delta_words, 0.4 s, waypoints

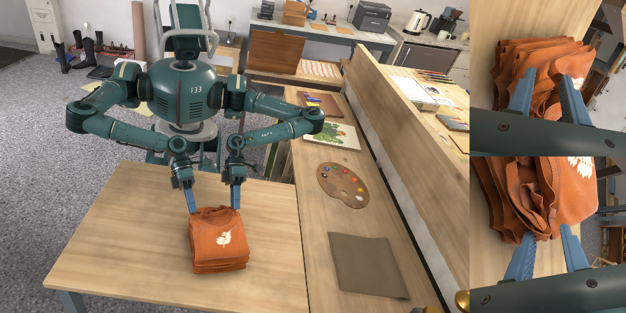R -49 710 632, 34 60 -72, 12 -79 -60, 30. L 86 710 661, 7 61 -79, 13 -79 -60, 30. Base. Camera 802, 7 61 79, 99 -12 0

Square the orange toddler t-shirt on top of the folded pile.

R left 9 up 1 away 44 tipaway 0 L left 9 away 43 B500500500
